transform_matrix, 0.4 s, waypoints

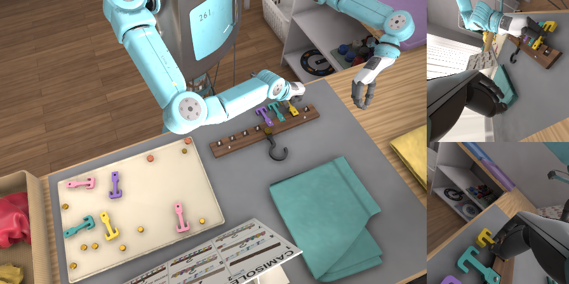R 431 46 31, 2 8 -100, 43 90 8, 0, tips 16 36 124, 17 55 126, 7 45 63. L 634 97 147, 44 -25 -86, 34 94 -10, 10, tips 15 -34 124, 21 -59 125, 4 -59 125. Base. Camera 651 -587 880, -34 35 -87, 77 63 -5
right matrix: -0.901 0.434 0.023 0.431 0.434 0.898 0.076 0.046 0.012 0.079 -0.997 0.031; gripper: 0.000; thumb: 0.016 0.036 0.124; index: 0.017 0.055 0.126; middle: 0.007 0.045 0.063
left matrix: -0.833 0.339 0.437 0.634 0.247 0.935 -0.254 0.097 -0.494 -0.104 -0.863 0.147; gripper: 0.010; thumb: 0.015 -0.034 0.124; index: 0.021 -0.059 0.125; middle: 0.004 -0.059 0.125
base: 0.000 0.000 0.000

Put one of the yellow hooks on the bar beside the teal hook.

right matrix: -0.897 0.443 0.015 0.430 0.443 0.895 0.063 0.047 0.015 0.063 -0.998 0.028; thumb: 0.018 0.058 0.115; index: 0.021 0.032 0.115
